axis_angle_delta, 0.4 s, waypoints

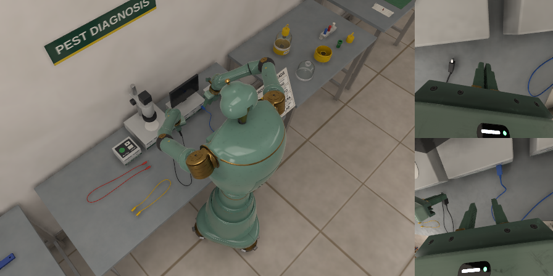R 471 -210 162, 16 30 -94, 0 -95 -31, 35. L 495 13 69, 6 -17 -98, -32 -94 14, 3. Base. Camera -465 669 1854, 38 -36 -85, -68 -73 0

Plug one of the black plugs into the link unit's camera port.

right position: -1.6 2.4 -0.9; rotation: 0.98 -0.19 -0.10 22.9; gripper: 3.5
left position: -0.3 -9.8 3.5; rotation: -0.87 0.21 0.45 25.9; gripper: 0.0
base: 0.0 0.0 0.0
